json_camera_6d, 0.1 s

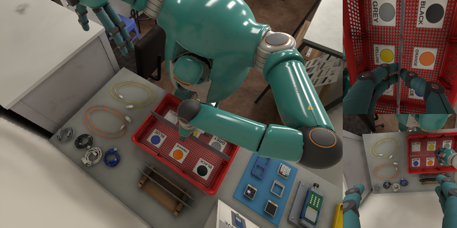R -170 -200 449, 1 45 89, 83 50 -26, 126, tips 0 -75 146, 12 74 147, -12 74 147. L 69 80 730, 7 37 93, -55 79 -27, 0, tips 0 7 145, 12 -7 146, -12 -7 146. Base. Camera 1620, -1 -45 -89
{"right": {"position": [-0.170, -0.200, 0.449], "rotation": [0.562, -0.743, 0.364, 0.827, 0.498, -0.261], "gripper": 0.126, "thumb": [0.000, -0.075, 0.146], "index": [0.012, 0.074, 0.147], "middle": [-0.012, 0.074, 0.147]}, "left": {"position": [0.069, 0.080, 0.730], "rotation": [0.830, 0.491, -0.264, -0.553, 0.787, -0.273], "gripper": 0.000, "thumb": [0.000, 0.007, 0.145], "index": [0.012, -0.007, 0.146], "middle": [-0.012, -0.007, 0.146]}, "base": [0.000, 0.000, 0.000]}

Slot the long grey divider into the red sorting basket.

{"right": {"position": [-0.170, -0.200, 0.449], "rotation": [0.562, -0.743, 0.364, 0.827, 0.498, -0.261], "gripper": 0.126, "thumb": [0.000, -0.075, 0.146], "index": [0.012, 0.074, 0.147], "middle": [-0.012, 0.074, 0.147]}, "left": {"position": [0.070, 0.088, 0.741], "rotation": [0.830, 0.491, -0.264, -0.552, 0.791, -0.265], "gripper": 0.000, "thumb": [0.000, -0.024, 0.124], "index": [0.012, 0.017, 0.132], "middle": [-0.012, 0.019, 0.132]}, "base": [0.000, 0.000, 0.000]}
